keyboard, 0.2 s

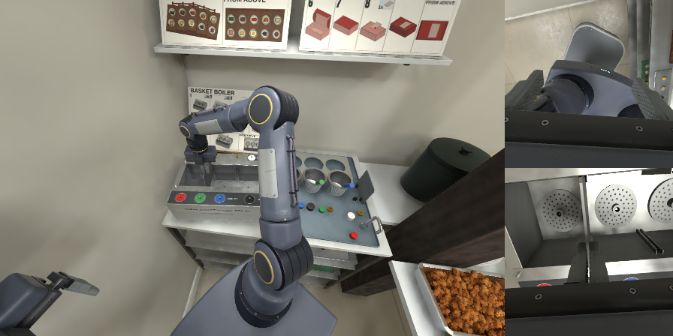R -195 574 502, 0 100 0, 100 0 -3, 2. L -311 383 -3, 0 100 0, 40 0 92, 110. Base. Head -47 48. Camera 764, 0 75 67, 100 0 0

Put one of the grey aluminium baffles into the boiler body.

R> f26 x2
